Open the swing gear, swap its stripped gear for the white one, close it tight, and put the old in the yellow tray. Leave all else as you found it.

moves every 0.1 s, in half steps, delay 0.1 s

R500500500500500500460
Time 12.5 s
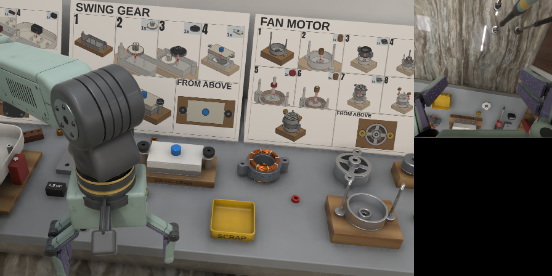C538 R474623344500600500400500491120e411590401

R499502514500506500460e487500501
R499506538500516500460e467500503
R498508565500522500460e443492501
R497512587500524500460e431494500
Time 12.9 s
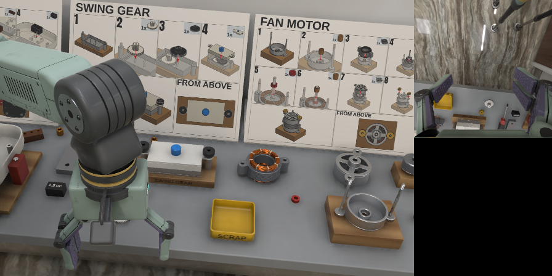C538 R474623349500600500400500498102e407590402

R498514600500524500460e432494498
R497514608500526500460e442504499
R497512603502524499460e449500495
R496514606502524499500e462510499
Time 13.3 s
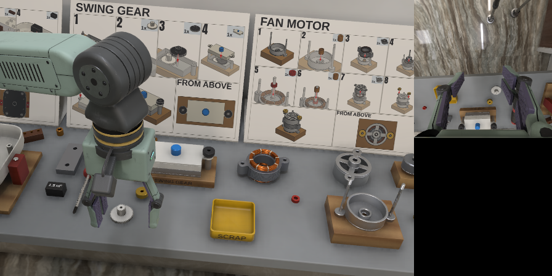C538 R474626370500600499401500517066e394589402

R497512603502524499500e473514502
R497514603502524499500e476504498
R498514605502526499500e482500497
R497514603502524499500
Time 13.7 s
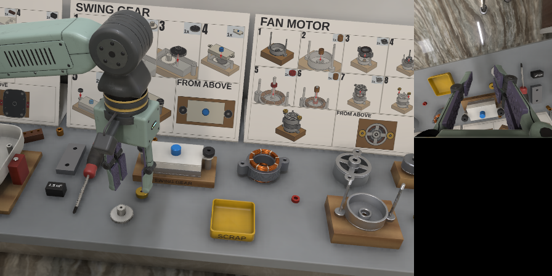C538 R473629392500600499406500534040e387591401

R499514602503524501500e498504501
R498516605503524501500e502494499
R499512607502526499500e508500502
R498514605502526499500
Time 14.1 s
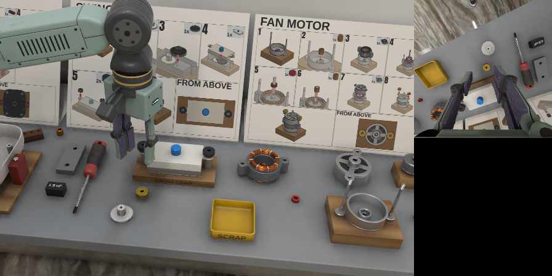C538 R473632414500600499413500550040e386592401

R499518602502524499500
R499524598503524501500
R500530576503524501500
R502538543502524499500
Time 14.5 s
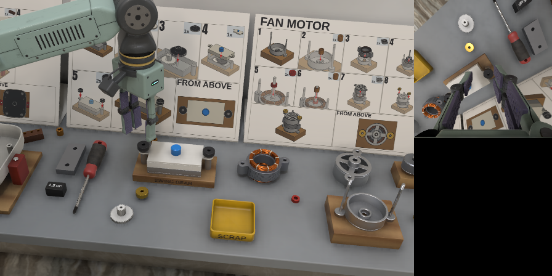C538 R472636435500600499424500565040e390596403

R503530517502518499500
R502514503502510499500
hold
hold
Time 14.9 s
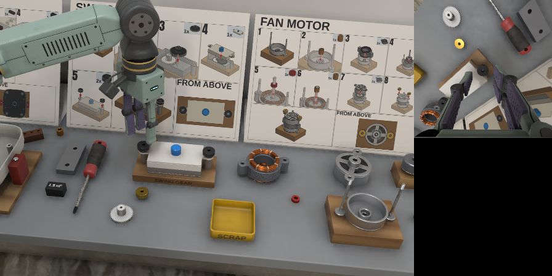C538 R472641439500600500432500573040e391599404

R500502500
R499514498
R498528497
R499534498
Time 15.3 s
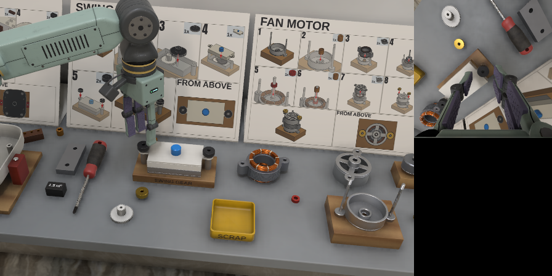C538 R472643438500600500431500573040e390600404

R500534500
R500522500
R500512500
hold
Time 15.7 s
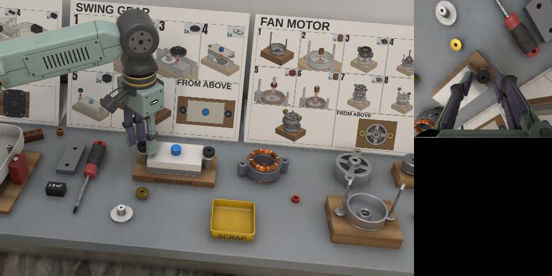C538 R472649438500600500431500573040e389603405

R500502500
R500500500500500500475
hold
hold
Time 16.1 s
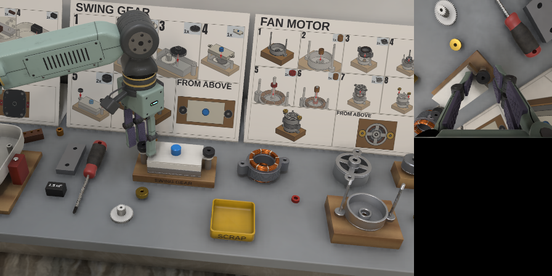C538 R472649438500600500431500573036e389603405

hold
hold
hold
hold
